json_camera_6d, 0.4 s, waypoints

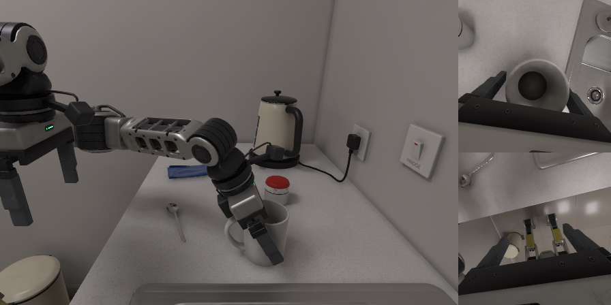R -278 64 404, -2 93 37, 2 37 -93, 110. L 71 151 488, 46 80 37, 10 37 -92, 110. Camera 1275, 2 -93 -37
{"right": {"position": [-0.278, 0.064, 0.404], "rotation": [1.000, 0.012, 0.027, 0.021, 0.369, -0.929], "gripper": 0.110}, "left": {"position": [0.071, 0.151, 0.488], "rotation": [0.880, -0.467, -0.087, 0.103, 0.368, -0.924], "gripper": 0.110}}

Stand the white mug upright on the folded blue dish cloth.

{"right": {"position": [-0.278, 0.064, 0.404], "rotation": [1.000, 0.012, 0.027, 0.021, 0.369, -0.929], "gripper": 0.110}, "left": {"position": [0.071, 0.151, 0.488], "rotation": [0.886, -0.456, -0.087, 0.101, 0.373, -0.922], "gripper": 0.067}}
